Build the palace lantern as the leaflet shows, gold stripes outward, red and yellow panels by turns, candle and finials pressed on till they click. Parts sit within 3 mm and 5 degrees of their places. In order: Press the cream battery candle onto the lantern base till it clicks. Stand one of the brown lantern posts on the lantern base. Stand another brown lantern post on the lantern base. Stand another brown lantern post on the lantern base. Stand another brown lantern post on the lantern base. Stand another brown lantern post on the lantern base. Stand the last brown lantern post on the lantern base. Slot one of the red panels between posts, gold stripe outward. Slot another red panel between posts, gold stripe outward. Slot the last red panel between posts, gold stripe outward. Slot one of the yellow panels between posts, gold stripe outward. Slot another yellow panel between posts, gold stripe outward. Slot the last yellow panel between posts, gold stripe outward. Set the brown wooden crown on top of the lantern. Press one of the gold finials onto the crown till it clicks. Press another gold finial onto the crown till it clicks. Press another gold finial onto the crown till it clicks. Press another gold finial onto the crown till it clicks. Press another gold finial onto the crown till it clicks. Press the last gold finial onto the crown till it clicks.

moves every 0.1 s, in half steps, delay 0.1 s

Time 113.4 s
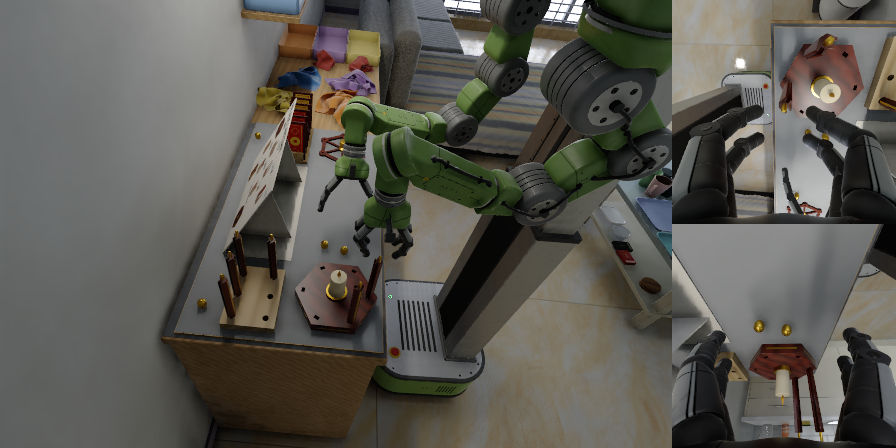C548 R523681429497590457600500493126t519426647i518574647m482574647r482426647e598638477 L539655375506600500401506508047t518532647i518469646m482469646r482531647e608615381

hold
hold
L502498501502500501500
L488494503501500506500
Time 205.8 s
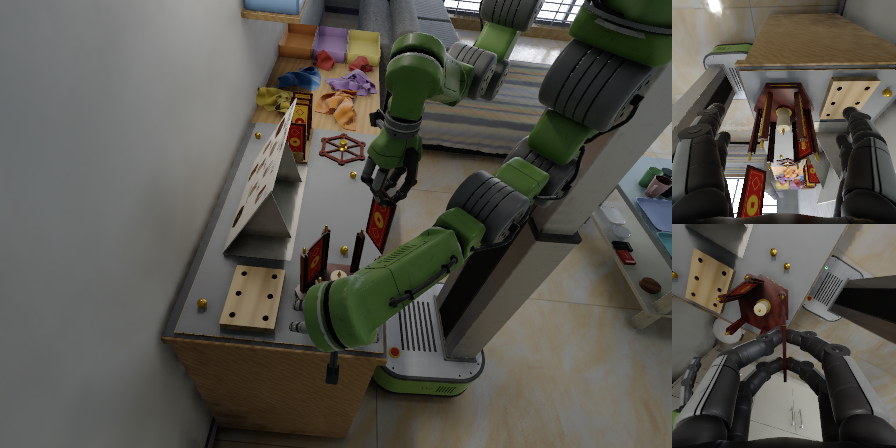C548 R534621381501600500590499544000t519494645i518507646m482507645r482494645e578583439 L514654328504591542401499511126t518574647i518426647m482426647r482574647e570598351

R498520512
R502522507
R502520504
R503516502
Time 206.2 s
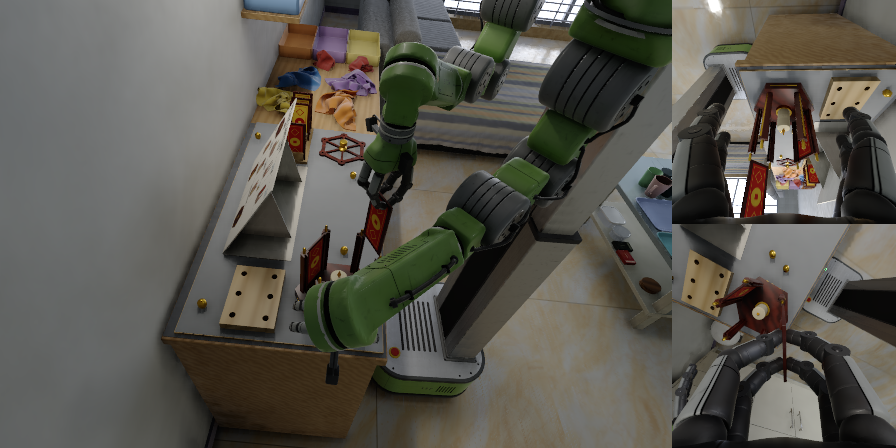C548 R533625382502600500590498544000t519494645i518507646m482507645r482494645e578585440 L514653328504591542401499511126t518574647i518426647m482426647r482574647e570598351

R502510501
R503506500
Rt500529480i500457465m500459467r500540469
hold
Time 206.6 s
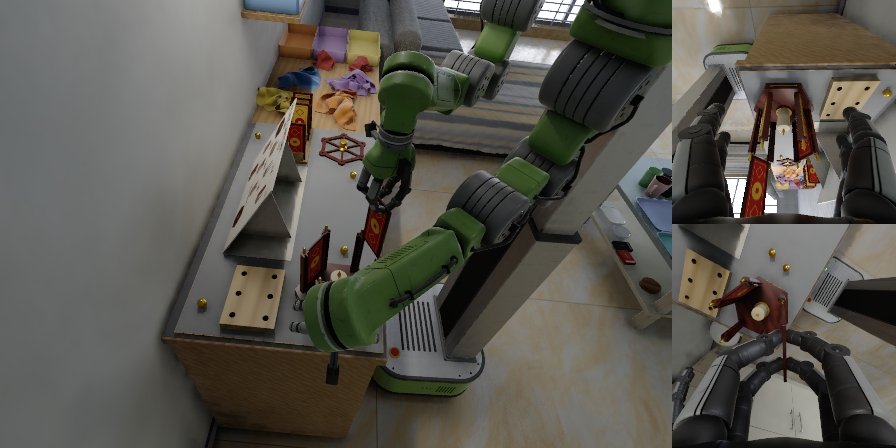C548 R533628382502600500590498544000t519494645i518507646m482507645r482494645e578588440 L514654328504591542401499511126t518574647i518426647m482426647r482574647e570598351

hold
hold
R502498504
R503498505
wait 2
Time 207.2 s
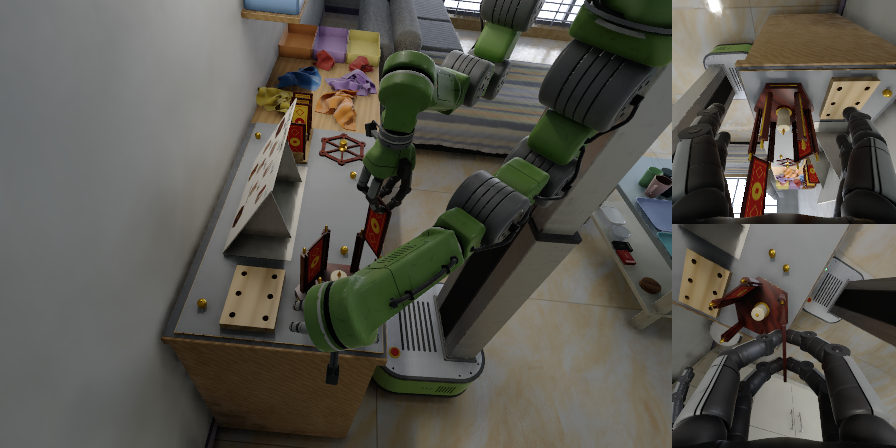C548 R534627382502600500590499544000t519494645i518507646m482507645r482494645e578588441 L514654328504591542401499511126t518574647i518426647m482426647r482574647e570598351

hold
R500498503
R499498502
hold
R502500501
hold
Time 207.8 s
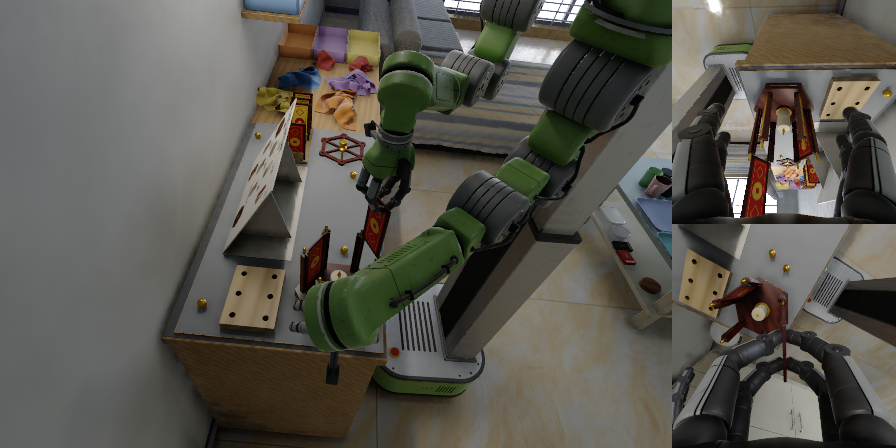C548 R533627382502600500590498544000t519494645i518507646m482507645r482494645e578587440 L514653328504591542401499511126t518574647i518426647m482426647r482574647e570598351

R502500501
hold
R503500502
R503502502
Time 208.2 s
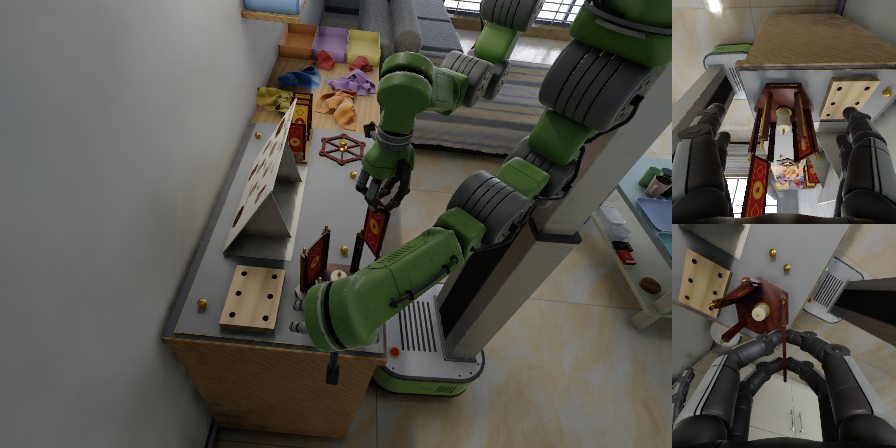C548 R533628382502600500590498544000t519494645i518507646m482507645r482494645e577588440 L514653328504591542401499511126t518574647i518426647m482426647r482574647e570598351

hold
R503502502
R503502502
R502502501e498494499 Le498502499
